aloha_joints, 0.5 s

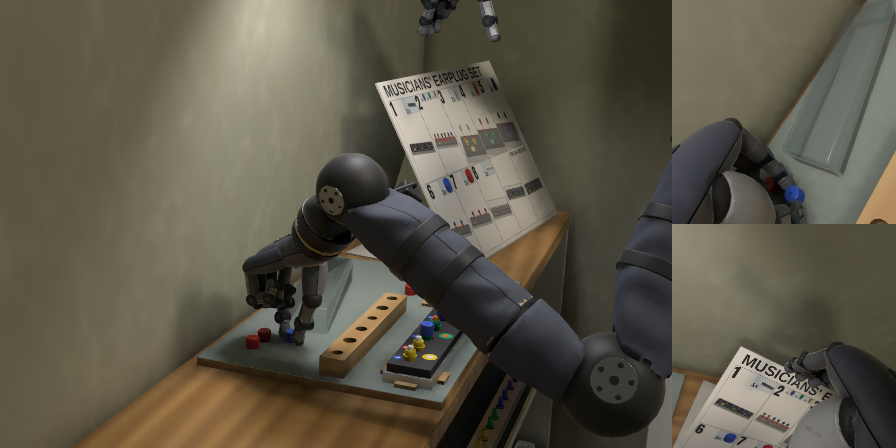R joints 106 9 -75 86 -112 99 -107, 550 46 344, 0 0 -100, 100 0 0, 96, tips 15 -12 123, 21 106 124, 4 106 125, -13 107 122, -28 104 102. L joints 2 32 24 109 -136 82 165, 478 442 27, 5 -1 -100, -99 11 -5, 3, tips 15 -33 124, 16 -59 126, 7 -44 68, -10 -41 60, -21 -40 54. Torso joints 665. Camera -274 1198 446, 65 -71 -27, -74 -68 3
[0.037, 0.566, 0.425, 1.899, -2.367, 1.437, 2.887, 0.03, 0.015, -0.033, 0.124, 0.016, -0.059, 0.126, 0.007, -0.044, 0.068, -0.010, -0.041, 0.060, -0.021, -0.040, 0.054, 1.852, 0.156, -1.317, 1.505, -1.948, 1.729, -1.869, 1.00, 0.015, -0.012, 0.123, 0.021, 0.106, 0.124, 0.004, 0.106, 0.125, -0.013, 0.107, 0.122, -0.028, 0.104, 0.102, 0.665]

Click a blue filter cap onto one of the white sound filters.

[0.050, 0.577, 0.427, 1.909, -2.360, 1.459, 2.899, 0.00, 0.015, -0.040, 0.123, 0.016, -0.052, 0.125, 0.007, -0.043, 0.068, -0.010, -0.042, 0.060, -0.021, -0.040, 0.055, 1.852, 0.156, -1.317, 1.505, -1.947, 1.729, -1.869, 1.00, 0.015, -0.012, 0.123, 0.021, 0.106, 0.124, 0.004, 0.106, 0.125, -0.013, 0.107, 0.122, -0.028, 0.104, 0.102, 0.665]
